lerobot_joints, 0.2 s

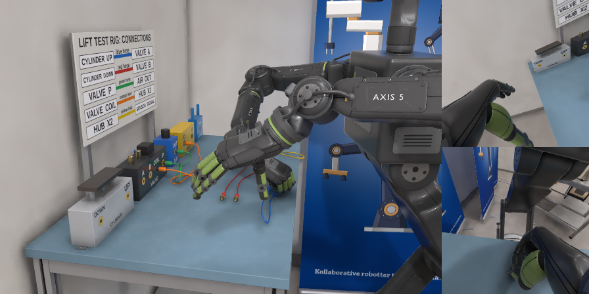R joints 84 30 -115 102 -60 81 99, 271 -145 4, -19 -38 -91, -89 46 -1, 0, tips 19 41 105, 19 53 109, 7 43 74, -10 41 66, -21 39 60. L joints 14 101 -14 125 78 -42 45, 434 341 204, 13 -21 -97, -99 0 -14, 96, tips 15 12 123, 21 -106 124, 4 -106 125, -13 -107 122, -28 -104 102. Torso joints 447. Base. Camera 449 1017 487, 1 -96 -29, -100 -1 0
{"right_j1.pos": 84.0, "right_j2.pos": 29.6, "right_j3.pos": -114.7, "right_j4.pos": 101.7, "right_j5.pos": -60.1, "right_j6.pos": 81.3, "right_j7.pos": 99.2, "right_grip.pos": 0, "right_thumb_x.pos": 18.6, "right_thumb_y.pos": 41.1, "right_thumb_z.pos": 105.3, "right_index_x.pos": 18.8, "right_index_y.pos": 53.0, "right_index_z.pos": 108.8, "right_middle_x.pos": 6.5, "right_middle_y.pos": 43.4, "right_middle_z.pos": 74.1, "right_ring_x.pos": -9.6, "right_ring_y.pos": 40.7, "right_ring_z.pos": 65.6, "right_little_x.pos": -21.5, "right_little_y.pos": 39.1, "right_little_z.pos": 59.9, "left_j1.pos": 14.4, "left_j2.pos": 100.7, "left_j3.pos": -14.2, "left_j4.pos": 125.2, "left_j5.pos": 78.0, "left_j6.pos": -41.6, "left_j7.pos": 45.5, "left_grip.pos": 100, "left_thumb_x.pos": 15.0, "left_thumb_y.pos": 12.0, "left_thumb_z.pos": 123.1, "left_index_x.pos": 21.1, "left_index_y.pos": -105.7, "left_index_z.pos": 124.2, "left_middle_x.pos": 4.0, "left_middle_y.pos": -106.2, "left_middle_z.pos": 125.3, "left_ring_x.pos": -12.6, "left_ring_y.pos": -106.9, "left_ring_z.pos": 121.5, "left_little_x.pos": -28.1, "left_little_y.pos": -104.4, "left_little_z.pos": 102.2, "t1.pos": 447.2, "forward.pos": 0.0, "left.pos": 0.0, "turn_left.pos": 0.0}

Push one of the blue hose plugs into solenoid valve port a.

{"right_j1.pos": 84.0, "right_j2.pos": 33.6, "right_j3.pos": -116.0, "right_j4.pos": 104.9, "right_j5.pos": -61.4, "right_j6.pos": 81.0, "right_j7.pos": 98.3, "right_grip.pos": 0, "right_thumb_x.pos": 17.5, "right_thumb_y.pos": 40.9, "right_thumb_z.pos": 106.0, "right_index_x.pos": 19.4, "right_index_y.pos": 49.5, "right_index_z.pos": 106.8, "right_middle_x.pos": 6.5, "right_middle_y.pos": 43.5, "right_middle_z.pos": 74.3, "right_ring_x.pos": -9.6, "right_ring_y.pos": 40.7, "right_ring_z.pos": 65.6, "right_little_x.pos": -21.3, "right_little_y.pos": 39.2, "right_little_z.pos": 60.0, "left_j1.pos": 14.6, "left_j2.pos": 100.9, "left_j3.pos": -14.7, "left_j4.pos": 125.1, "left_j5.pos": 78.1, "left_j6.pos": -41.3, "left_j7.pos": 45.4, "left_grip.pos": 100, "left_thumb_x.pos": 15.0, "left_thumb_y.pos": 12.0, "left_thumb_z.pos": 123.1, "left_index_x.pos": 21.1, "left_index_y.pos": -105.6, "left_index_z.pos": 124.2, "left_middle_x.pos": 3.9, "left_middle_y.pos": -106.2, "left_middle_z.pos": 125.3, "left_ring_x.pos": -12.6, "left_ring_y.pos": -106.9, "left_ring_z.pos": 121.5, "left_little_x.pos": -28.2, "left_little_y.pos": -104.4, "left_little_z.pos": 102.2, "t1.pos": 447.3, "forward.pos": 0.1, "left.pos": -0.1, "turn_left.pos": 0.0}
